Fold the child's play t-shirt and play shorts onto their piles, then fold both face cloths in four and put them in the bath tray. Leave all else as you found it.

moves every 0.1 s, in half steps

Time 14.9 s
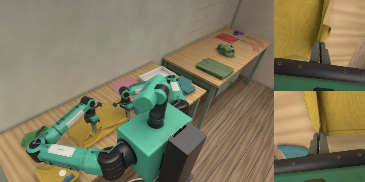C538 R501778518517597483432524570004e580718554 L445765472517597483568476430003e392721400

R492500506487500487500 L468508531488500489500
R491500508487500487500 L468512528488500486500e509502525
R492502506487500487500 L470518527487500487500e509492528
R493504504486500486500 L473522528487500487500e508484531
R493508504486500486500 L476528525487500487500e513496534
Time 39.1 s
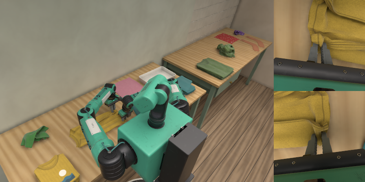C538 R492786517487598513572500570013e581724553 L471786539512598487428500430009e439719457

R499506496499500498494 L499502496500500500496
R498502497 L498500494
R497494495500500500497 L496494493
R493482493 L493482493e493484500
R490456492 L487456494500500500497
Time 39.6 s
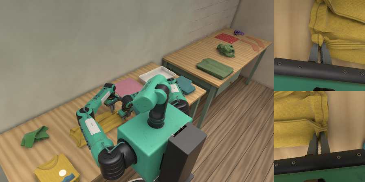C538 R492785516488598512572500570007e580724553 L470785538512598487428500430007e438718456

R486434490 L478432496
R483430485502500499497e469468508 L471428493
R478440478 L468436488
R471446471 L465446480
R468452466 L463452474
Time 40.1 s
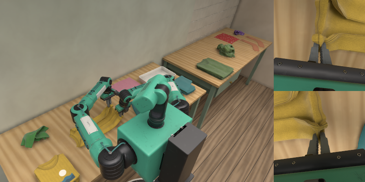C538 R487769512488598513572500570007e571718555 L463769536512598487428500430006e430710453

R465454466500500500500 L462456468
R462458465 L461460463
R461460463 L462464461e458478470
R460466462 L461466459
R461472459 L458468458502500499500
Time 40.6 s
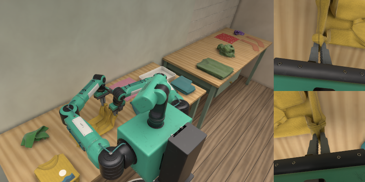C538 R477758503488598512572500570007e556714553 L452759528512599487428500430006e419704445

R460476457502500499500e432486485 L458474456502500496500
R457482457503500498500e427484481 L457480457502500496500
R454486456505500497500 L455484458502500496500
R455490453504500495500 L457488457502500496500
R455490451504500495500 L458490456504500495500
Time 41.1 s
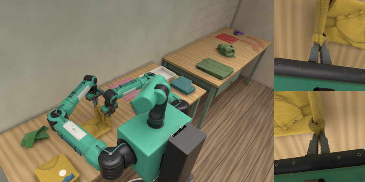C538 R465754493490598515572496570007e537711548 L441754517515598490428503430006e407703433

R453494452506500494500e422464466 L460496454506500494500
R454498456508500494500e425454463 L458502456507500493500
R455502458508500494500e431468462 L455506453509500492500
R458508458507500493500e433474458 L453508454509500492500
R458512458509500492500e433466453 L454510456508500490500
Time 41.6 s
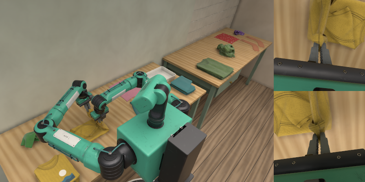C538 R453755481497598521571488569007e517703538 L429755505521598497429513431006e396707416

R458516458509500492500e435478449 L458514458508500490500
R461520459509500492500e438494447 L462520461509500492500
R464524464509500492500 L464524464509500492500e481518446
R467528469507500493500 L466528467508500490500e485518448
R471532471507500493500 L470528472509500492500e489522455
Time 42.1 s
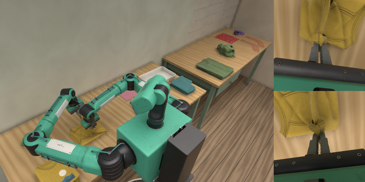C538 R442761471505596529570476568006e502700524 L418760495529596504430524432006e390711401

R475538473509498492500 L473536474507500493500
R477538477509498492500 L477538479507500493500
R483536482507500493500 L483538482507500493500
R491536487507500496500 L491536487507500493500
R492536488507500496500 L493536490507500493500
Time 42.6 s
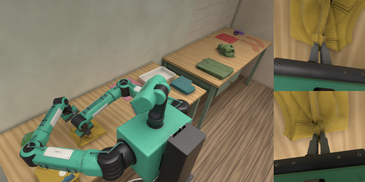C538 R436770466511593535568467566006e493705513 L413770490535593510432532434006e389719391

R493536490507500493500 L493538493507500493500
R494538492507500493500 L494540494507500493500
R497536495507500496500 L497538495507498493500
R500522500503500498500 L499522498
L502506499
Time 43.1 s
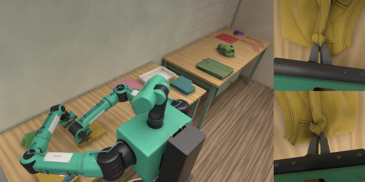C538 R434780464516590540566460564006e489710507 L410780489541590515435541436006e390725387

hold
R504498499
hold
hold
L503498501
L504498502
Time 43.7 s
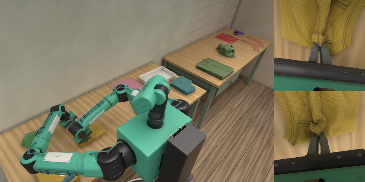C538 R435780464516590540566460564006e490710507 L410780489541590515435541436006e390725387

hold
R503498501502500499500
hold
hold
hold
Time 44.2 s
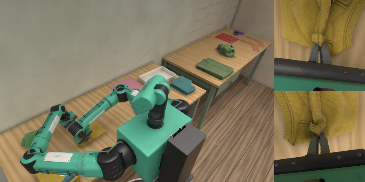C538 R435780464517590541565459564006e489710506 L411780489541590515435541436006e390725387

R501496497498500501534 L499496496499500503534
R497494495497500502500 L494492492
R493492493 L492490491498500501500
R492492491499500503500 L494492492497500502500
R491492489498500504500 L494494492
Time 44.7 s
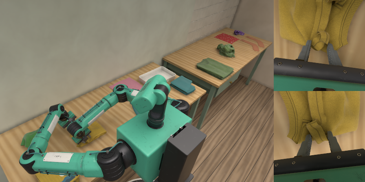C538 R433779463515591539566461564040e489710506 L409779487540591514434539435040e389724386

R493492490 L494494492
L497494495499500503500
R501496497 L501496497
hold
R503498501
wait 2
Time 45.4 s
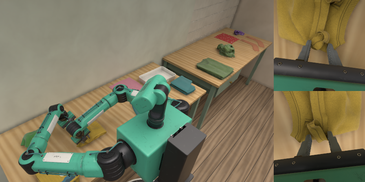C538 R432778462514591539566462565040e488710505 L408778486538591514434537435040e389723385

hold
hold
R499500503489500509500 L503498498491500508500e499482520
R497500507482500519500 L507500496482500517500
R498502511479500523500 L509500496478500522500
R498504508478500522500 L509502496478500524500
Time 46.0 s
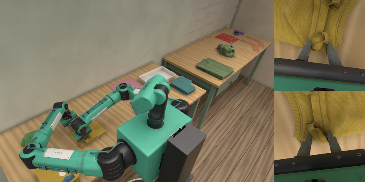C538 R431779463502596527570479568040e493711512 L409779485527596502430521431040e389720390

R496504505478500522500e534512544 L504500495478500522500
R496502501482500519500 L503500493482502519500
R490502492486500514500 L494500487486502514500
R482504481489500509500 L487502480489500509500
R477502477493500507500 L481502474493500507500
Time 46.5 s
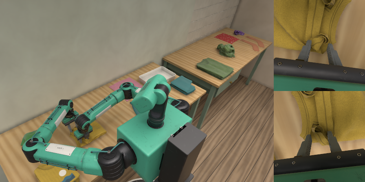C538 R428780462490598514572497570040e499714519 L407780483515598490428503430040e390716396

R476502475496500505500 L480504473496500505500
R478502478 L479502476498500504500
R480502477 L481500479
R481502479 L481498479
R481500479 L481500479
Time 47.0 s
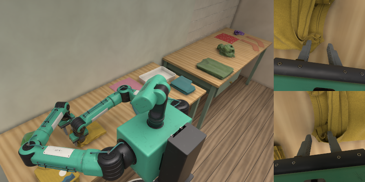C538 R421781455488598513572499570040e495716513 L401780476512598488428500430040e388715391

R479498480 L481500479
R479498480 L481498479
R479496480 L480496477
R482492481 L481496479
R491494489 L488496486
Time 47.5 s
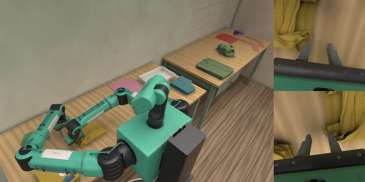C538 R415780450488598513572499570040e490717506 L395780470512598488428500430040e387715385

R499496496
hold
hold
hold
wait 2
R518474491e500484507 L518476502501500502491e499486503
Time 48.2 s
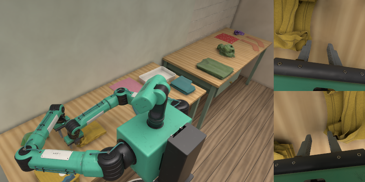C538 R415780450488598513572500570040e490716506 L395780470512598487428500430040e387715385

R534454480e503476512 L535458506505500504500
R545456477e504478514 L550462510506500506500
R546474479 L560480515506500506491
R546484486 L574494521506500506500
R548486490 L582500525506500506491
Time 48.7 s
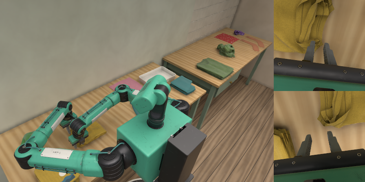C538 R425772445488598513572500570040e491712509 L408774474508599492428500430022e387712387

R545488492 L581502528506500506500
R539490493 L577504528504500507494
R528494498 L565512526
R519498499 L554524524501500502497e512512540
R510500501 L535530517
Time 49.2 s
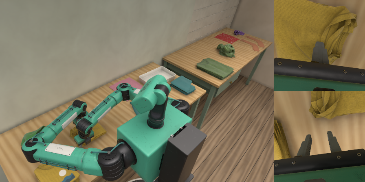C538 R433771444488598513572500570040e494712513 L426777481504600495428499430000e390715397

L519530511
R504498499 L507524503
L501516497
L494508492
L488502486
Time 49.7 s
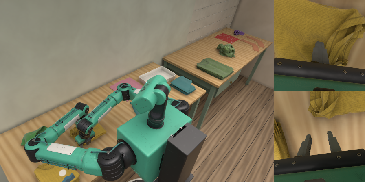C538 R434771444488598513572500570040e494712513 L427783481504600496428500430000e391718398

L479498480
L477496477
L475498473
L477500472
L478500474
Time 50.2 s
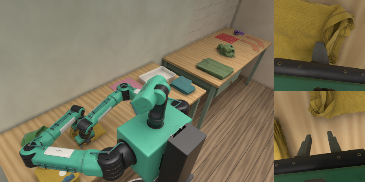C538 R434771444488598513572500570040e494712513 L421783475504600496429500430000e389718390

L479498476
L479498476
L478500478
L478500478
L478500478
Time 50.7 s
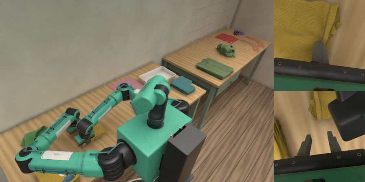C538 R434771444488598513572500570040e494712513 L415784469504600496428500430000e387717383

L478500478
L477498479
L473488482e496484479
L474480486e496484483
L483484492e498492489
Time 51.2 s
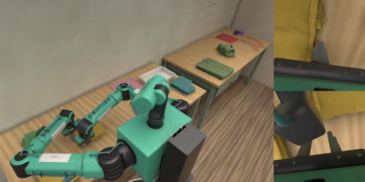C538 R434771444488598513572500570040e494712513 L408782464504600496429500430000e386715376

hold
hold
hold
R504494507498500501508 L499470510499500498540
R509488513 L497446521497500495540
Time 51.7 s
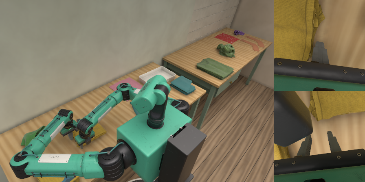C538 R434771444488598512572500570048e494712514 L406780464504600496428500430006e386714376

R513488523 L498442530495500496540
R516492528 L501456533493500497521
R519494536496500505500 L509474539491500501500
R523496545492500510500e545498554 L522486548489500505500
R530500557491500511500e559502564 L539494558487500509500
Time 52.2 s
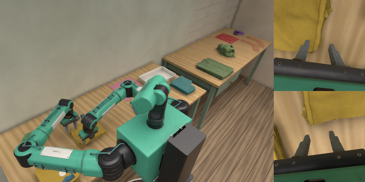C538 R438769453484598509571505570048e501711523 L407770474505599489429496430048e387710389

R535500563488500511500 L548494569487500509500
R541502569488500511500 L556494578487500509500e538492619
R544500574489500512500 L560494583487500509500e548488622
R543500572489500512500 L560496580488498511500
R543500568491500511500 L560498576488498511500
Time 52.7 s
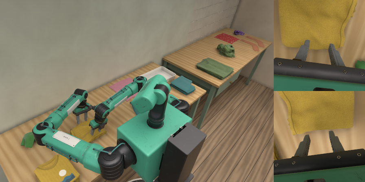C538 R447769469475597500570518569048e524715541 L420770492499597477429483431048e397708418

R540500557489500509500 L555502564487500509500
R536500551489500509500 L548502554487500509500
R530508542491500508500 L540508546491500508500
R524518537493500507500e564512520 L533516538493500507500
R519528528494500506500 L523528528494500506500
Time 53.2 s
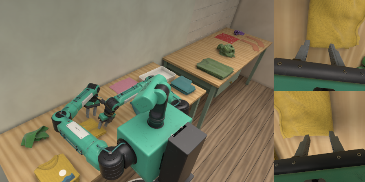C538 R456771483467594492568530567048e545718550 L432771508491594467432470433048e412709438

R519532521496500505500 L517532522496500505500
R514522510498500504500 L511522512
hold
L501498497501500502500
L499498496
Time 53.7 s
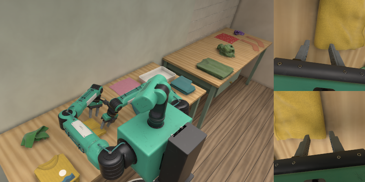C538 R459776487463592489567534566048e552721551 L436776512489593464433466434048e417712443

hold
hold
R499498498 L498498497
R496498498
hold
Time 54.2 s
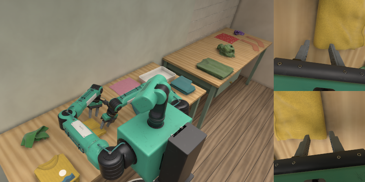C538 R459776487464592489567534566048e551721551 L435776512488592464433466434048e417712443

hold
hold
R499506496 L498506494
R497514495 L497514492
R496520493 L496518491
R497518495 L494516492
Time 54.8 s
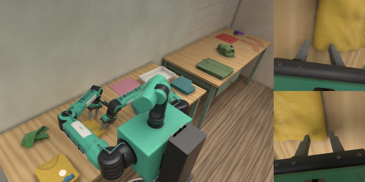C538 R458779487464592489567534566048e551723550 L435779511488593464433466434048e417713442

R498518494 L494516492
R497518492 L494518492
R497518492 L494518492e501504502
R498516497 L496516493
R499510498 L498506497
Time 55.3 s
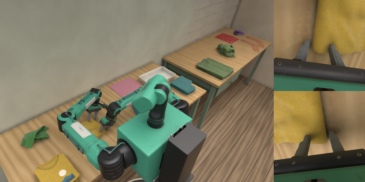C538 R457784486464592489567534566048e550726549 L433784510488592464433466434048e416714441

hold
hold
R501502497500500500497 L501502497500500500497
L499502496
L499502496500500500497
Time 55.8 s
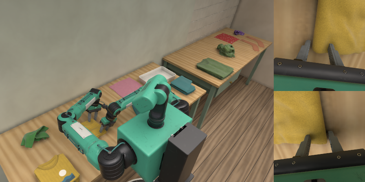C538 R457784486464593489567534566045e550726549 L433784510488593464433466434045e416715441

R501500497500500500497
L501500497500500500497
R499500498498500501497
L501498497500500500497
R501498497500500500497
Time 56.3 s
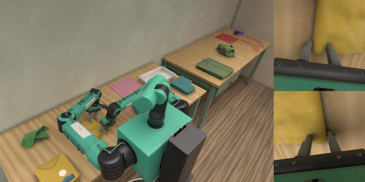C538 R457784486463592489567535566039e550726549 L433784510488593464433466434037e416715441

L499498498500500500497
R501498497500500500497
L501498497500500500497
R502498499500500500497
L501498497500500500497
